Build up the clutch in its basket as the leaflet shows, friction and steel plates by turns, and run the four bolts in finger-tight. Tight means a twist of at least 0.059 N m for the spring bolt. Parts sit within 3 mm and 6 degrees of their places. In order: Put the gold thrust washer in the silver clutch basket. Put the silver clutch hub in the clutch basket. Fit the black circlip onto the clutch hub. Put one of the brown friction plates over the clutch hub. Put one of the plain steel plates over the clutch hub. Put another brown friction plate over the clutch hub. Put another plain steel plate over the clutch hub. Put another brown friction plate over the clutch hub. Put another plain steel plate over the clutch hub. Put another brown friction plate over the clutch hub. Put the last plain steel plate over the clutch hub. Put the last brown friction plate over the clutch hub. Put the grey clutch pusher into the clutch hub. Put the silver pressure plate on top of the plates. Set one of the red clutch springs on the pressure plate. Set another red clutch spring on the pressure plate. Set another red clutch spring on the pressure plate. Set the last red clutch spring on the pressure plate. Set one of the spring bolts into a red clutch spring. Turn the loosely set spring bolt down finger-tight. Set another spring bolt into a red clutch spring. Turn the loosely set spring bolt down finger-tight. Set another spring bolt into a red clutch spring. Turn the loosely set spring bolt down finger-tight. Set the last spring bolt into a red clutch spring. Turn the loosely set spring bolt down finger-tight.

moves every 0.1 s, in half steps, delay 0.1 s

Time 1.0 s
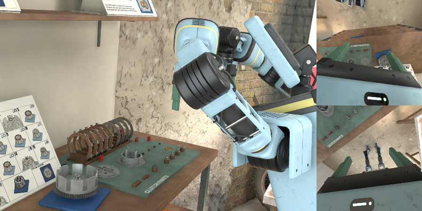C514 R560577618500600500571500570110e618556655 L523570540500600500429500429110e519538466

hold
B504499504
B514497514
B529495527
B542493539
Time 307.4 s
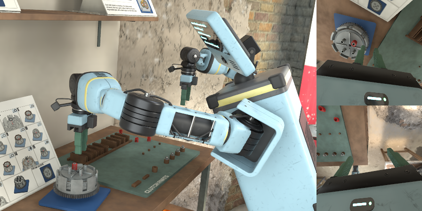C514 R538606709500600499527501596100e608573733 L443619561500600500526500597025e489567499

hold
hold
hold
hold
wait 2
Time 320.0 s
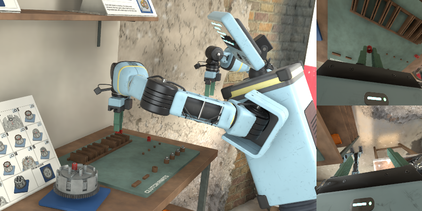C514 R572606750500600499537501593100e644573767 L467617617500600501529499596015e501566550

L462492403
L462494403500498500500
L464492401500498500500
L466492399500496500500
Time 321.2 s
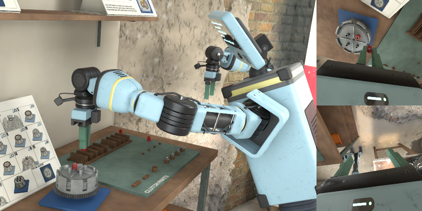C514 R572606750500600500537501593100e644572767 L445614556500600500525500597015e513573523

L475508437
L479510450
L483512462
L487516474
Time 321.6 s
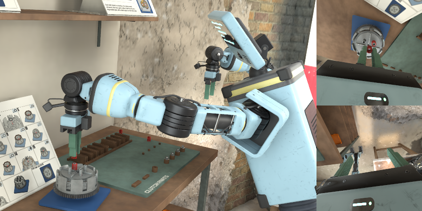C514 R572606750500600500537501593100e644572767 L440616544500600500524500597015e513574523

L492516486
L496514492
L498512496
L498508498
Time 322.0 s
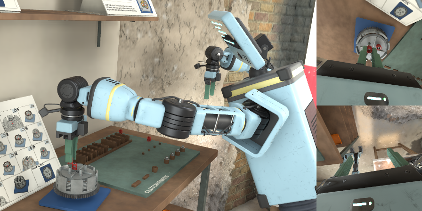C514 R572606750500600500537501593100e644572767 L439619541500600500525500597015e513575523

L500504500
hold
hold
hold
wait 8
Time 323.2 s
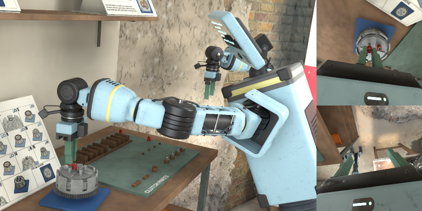C514 R572606750500600500537501593100e644572767 L439620541500600500524500597015e513575523

L500502500
L500504500
L500506498
L500506498
L500504500
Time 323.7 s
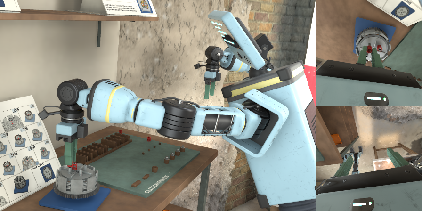C514 R572606750500600500537501593100e644572767 L439621540500600500524500597015e513575523

L500504500
L500502500
hold
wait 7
L500502500
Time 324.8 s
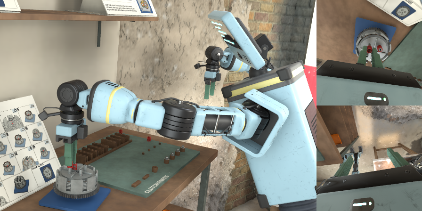C514 R572606750500600500537501593100e644572767 L439621540500600500524500597015e513576523

hold
L500504500
L500504500
L500506500
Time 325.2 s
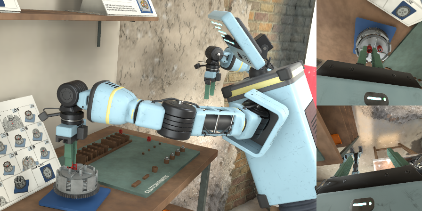C514 R572606750500600500537501593100e644572767 L439622540500600500524500597015e513576523

L500506500
L500504500
L500502500
hold
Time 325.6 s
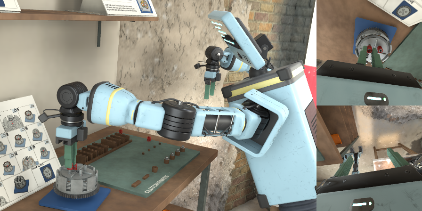C514 R572606750500600500537501593100e644572767 L439623540500600500524500597015e513576522

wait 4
L500502500
L500504500
L500508500
L500510500
L500512500
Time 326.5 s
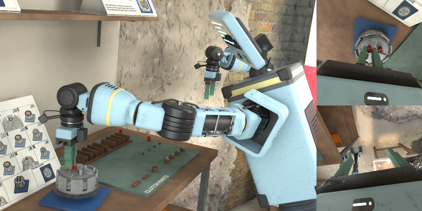C514 R572606750500600500537501593100e644572767 L439624540500600500524500597015e513577522

L500510500
L500508500
L500506500
hold
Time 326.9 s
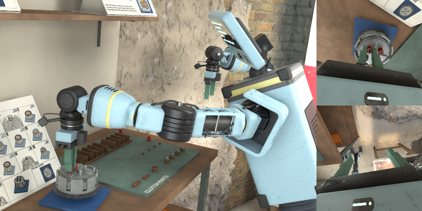C514 R572606750500600500537501593100e644572767 L439626540500600500524500597015e513577522

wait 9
L500502500
L500502500500500500514
L500502500500500500510
hold
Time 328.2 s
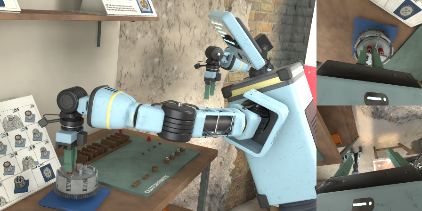C514 R572606750500600500537501593100e644572767 L439626540500600500524500597016e513577522

hold
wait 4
L500498500
L500494500
L500486500
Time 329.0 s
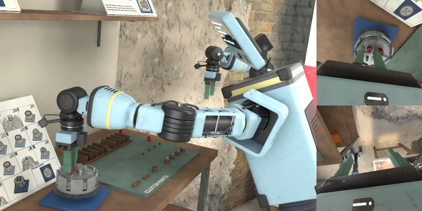C514 R572606750500600500537501593100e644572767 L439626540500600500524500597025e513577522

L500480502
Re500502500 L502476510e502486502
L506472520500502502504
L511474542500506502500
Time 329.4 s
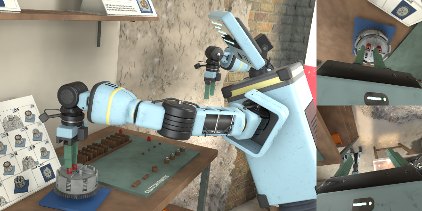C514 R572606750500600500537501593100e644572767 L439622542500600500524500597025e513576522

L517480562502508504500
L520486580502510504500
L524490591502510504500
L524494597502510504500
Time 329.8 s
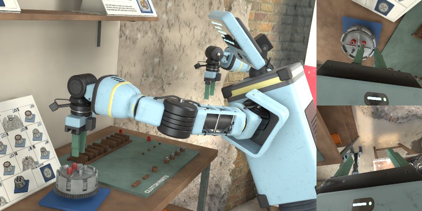C514 R572606750500600500537500593100e644572767 L443618556497600501531500595029e514574522

L526496595504512506500e490488516
L526494595504512506500
L526492597502512504500
L524494599502512504500
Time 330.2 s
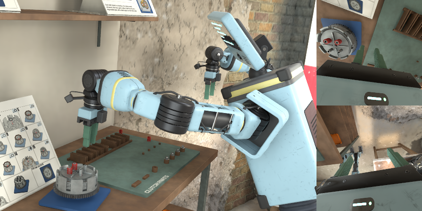C514 R572606750500600500537500593100e644573767 L448617577492600503539500592029e512572526

L524498601504512504500
L522500600506512506500e479486540
L522504600506512506500
L522504600506512508500
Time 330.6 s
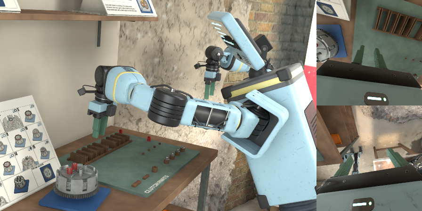C514 R572606750500600500537500593100e644573767 L453616599489599506547500588029e507570534

L520506602506512508500
L518504602506512506500
L518504604506512506500e481488560
L518506602508512508500
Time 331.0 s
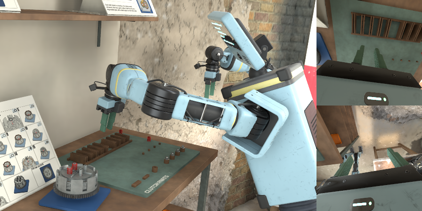C514 R572606750500600500537500593100e644573767 L458617621485598511555499584029e502568545

L518506602508512508500
L518506602506512508500
L518504604506512508500e488494574
L518504604506512508500
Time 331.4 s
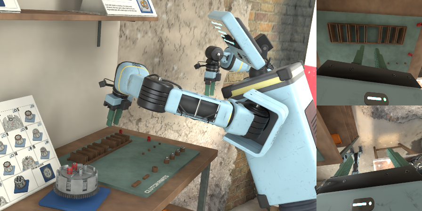C514 R572606750500600500537500593100e644572767 L461618641481597516561499579029e498567559

L518506604506512508500
L520506604508512508500
L518504602508512508500
L518506600506512508500e506504578
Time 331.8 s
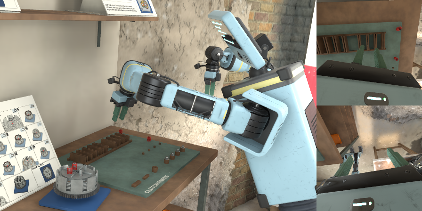C514 R572606750500600500537500593100e644572767 L465620663477595523568499573029e497567576

L518506596506512508500
L516514586506510506500
L512520574506508504500
L509528560504506504500
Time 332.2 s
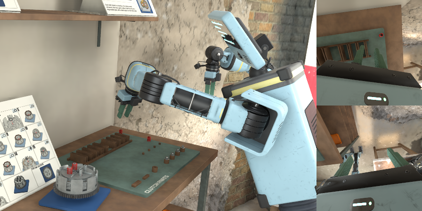C514 R572606750500600500537500593100e644572767 L469622686474592529575500567029e499569593

L507534550
L505536544504502502500
L503534542
L499534532502502502500
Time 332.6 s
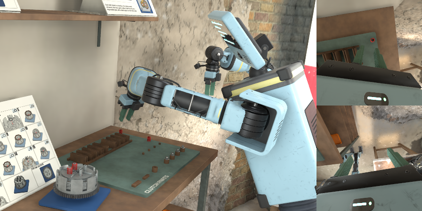C514 R572606750500600500537500593100e644572767 L470628696473591531576500565029e501574604

L497532524
L496528516
L494524512
L494518508
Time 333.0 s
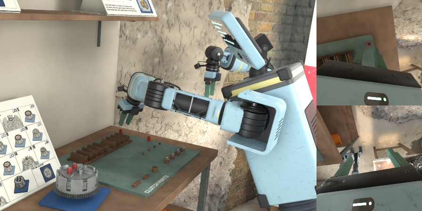C514 R572606750500600500537500593100e644572767 L470636702473591532577500564029e503578610

L496512504
hold
L500502500
hold
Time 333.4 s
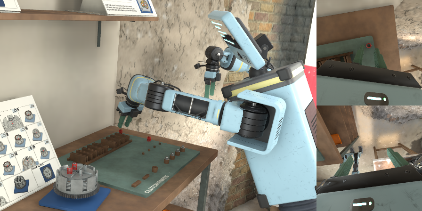C514 R572606750500600500537501593100e644572767 L469638703473591532577500564029e504580611

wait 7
L498504500500500500503
L498508502500500500496
L496514504
L494516506
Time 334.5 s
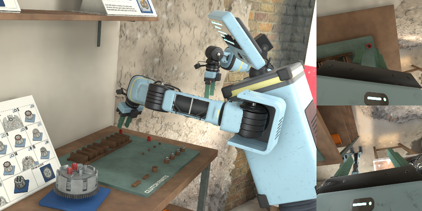C514 R572606750500600500537501593100e644572767 L469639703473591532577500564025e504581611

L492518506
L494518506
L496516504
L496514504
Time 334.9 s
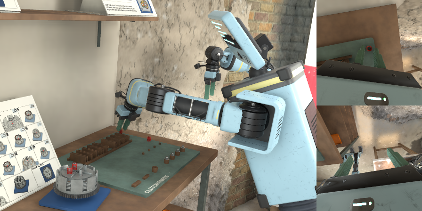C514 R572606750500600500537500593100e644572767 L467643704473591532577500564025e505583613

L496510504
L498508504
hold
hold
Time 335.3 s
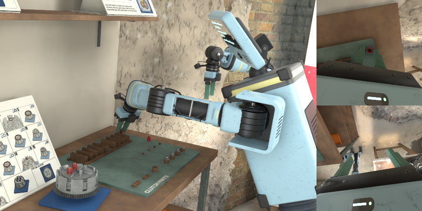C514 R572606750500600500537501593100e644572767 L467645705473591532577500564025e506585615

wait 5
L500500500500500500475
hold
hold
hold
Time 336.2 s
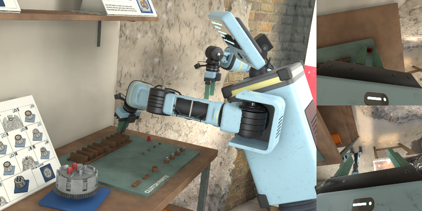C514 R572606750500600500537501593100e644572767 L467645705473591532577500564016e506585615

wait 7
L500498500
L500494500
L500488500
L500480500
L500470500
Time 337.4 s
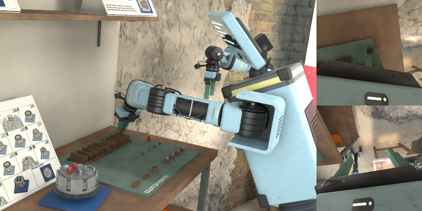C514 R572606750500600500537501593100e644572767 L467644705473591532577500564016e506585615

L500462498
L500458490
L502456480e489464476
L507454462
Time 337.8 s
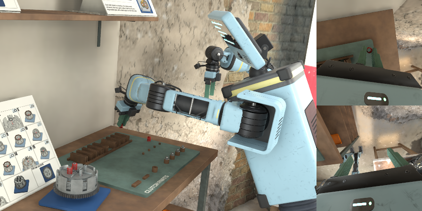C514 R572606750500600499537501593100e644572767 L467636704473591532577500564016e505581613

L511456444
L511454430
L514462422
L510466418
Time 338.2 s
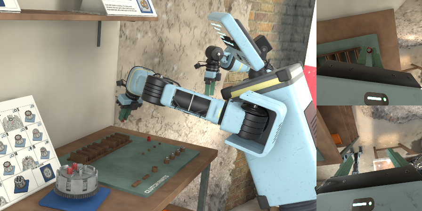C514 R572606750500600500537501593100e644573767 L469627693472590533577500564016e500572600

L504472414
L496482406
L490488402500502500500
L488492400
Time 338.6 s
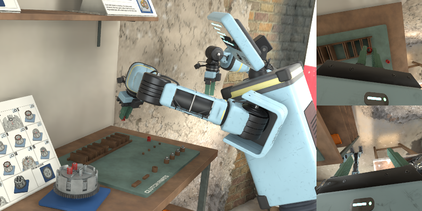C514 R572606750500600499537501593100e644573767 L470621675472590533577500564016e497568581

L488492400500502500500
L488492400e512500404
L488494400498502498500
L490494400498504498500
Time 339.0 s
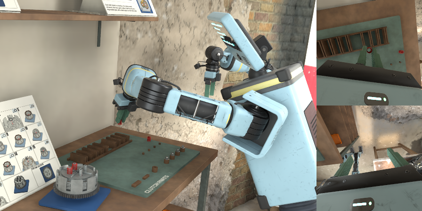C514 R572606750500600499537501593100e644573767 L467619653473590534578500563016e498568559

L490494400
L488494402500502500500e532510413
L488494402
L488492400500502500500
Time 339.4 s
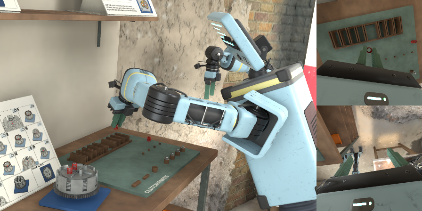C514 R572606750500600499537501593100e644573767 L465617631474590534579500561016e504571540

L490494400
L488492400500502500500
L488492400
L488492400498502500500
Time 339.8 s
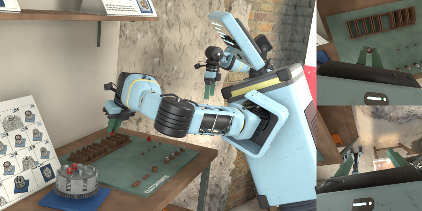C514 R572606750500600499537501593100e644573767 L463616609474590534580500560016e513575523

L488492402
L486492402500502498500
L486492402
L486496404500502500500
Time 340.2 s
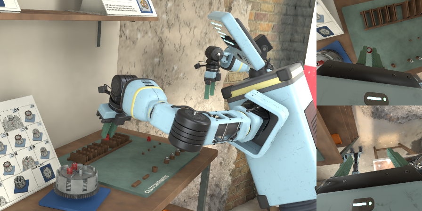C514 R572606750500600499537501593100e644573767 L460614590474590534581500559016e523580512

L484498410
L482500416
L480502420
L480502424
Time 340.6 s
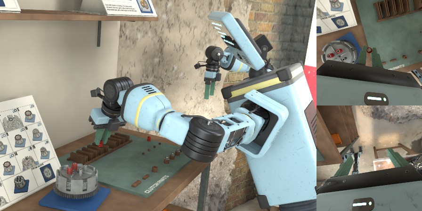C514 R572606750500600499537501593100e644573767 L457613568475590535581500558016e531583505

L478502424
L478504426
L477504432
L481506442
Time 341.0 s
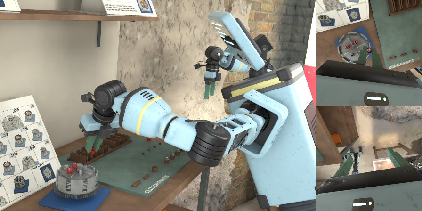C514 R572606750500600500537501593100e644573767 L452614551475590535581500558016e534585503

L483510452
L485516464
L489516476
L492516488
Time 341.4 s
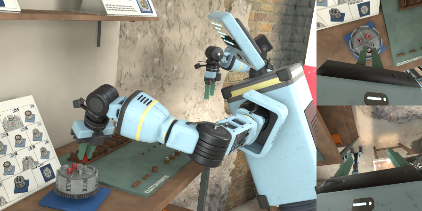C514 R572606750500600500537501593100e644573767 L449615541475590535581500558016e534585503

L496514494
L498512498
L500508500
hold
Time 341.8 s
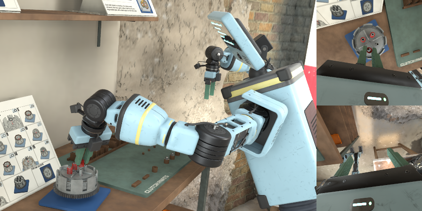C514 R572606750500600500537501593100e644573767 L447619539475590535581500558016e534585503

L500500500
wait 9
L500502500
L498504500
hold
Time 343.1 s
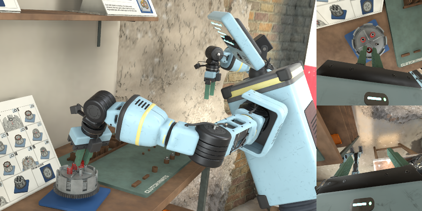C514 R572606750500600500537501593100e644573767 L447619539475590535581500558016e534585503

L498504500
L500506500
L500506500
L500504498
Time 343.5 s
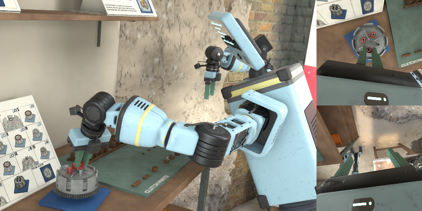C514 R572606750500600500537501593100e644573767 L447620539475590535581500558016e534585503

hold
hold
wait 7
L502502502
hold
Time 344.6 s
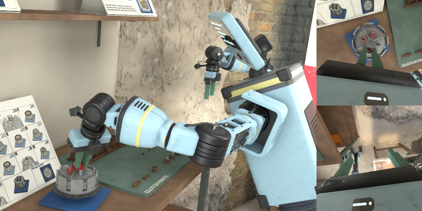C514 R572606750500600500537501593100e644573767 L447621538475590535581500558016e534585503

L500504500
L500504500
L500506500
L500506500
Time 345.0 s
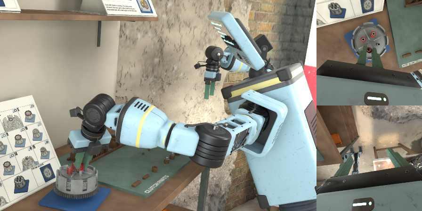C514 R572606750500600500537501593100e644573767 L447622539475590535581500558016e535585503

hold
hold
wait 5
L500502500
L500506500
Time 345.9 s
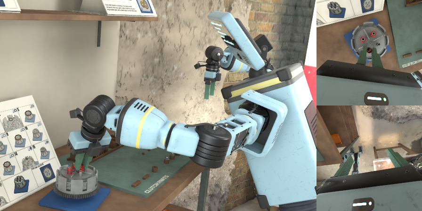C514 R572606750500600500537501593100e644573767 L447622539475590535581500558016e535585502

L500510500
L500510500
L500510500
L500510500
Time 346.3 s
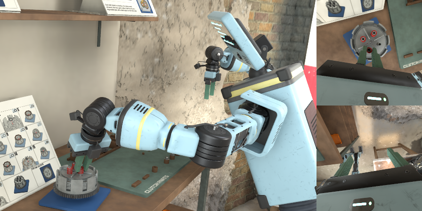C514 R572606750500600500537501593100e644573767 L447624539475590535581500558016e535586502

L500510500
hold
L500502500
hold
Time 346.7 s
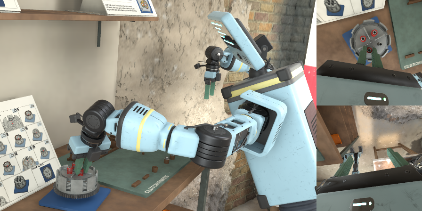C514 R572606750500600500537501593100e644573767 L447626539475590535581500558016e535586502

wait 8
L500502500
L500504500500500500515
L500502500500500500509
hold
L500500500
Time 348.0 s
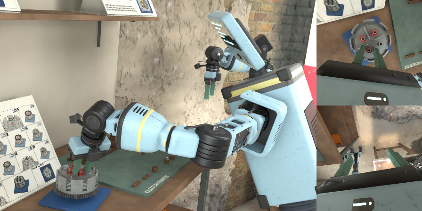C514 R572606750500600500537501593100e644573767 L447626539475590535581500558025e535586502

hold
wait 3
L500496500
L500492500
L500486500
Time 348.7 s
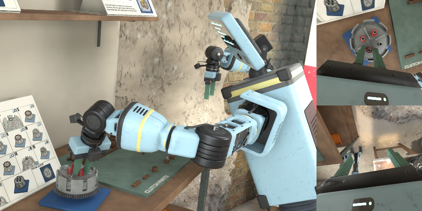C514 R572606750500600500537501593100e644573767 L447626538475590535581500558025e535586502

L500480502
L504474508
L506470516498496498505
L513474536496490496500
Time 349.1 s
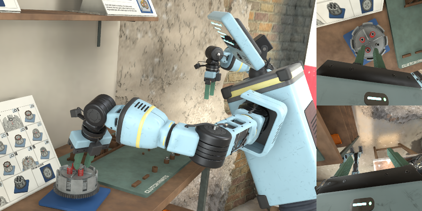C514 R572606750500600500537500593100e644573767 L447621540475590535581500559025e535585502

L519480558496486494503
L526490579494480492500
L530496591492476492500
L534496597492476492500
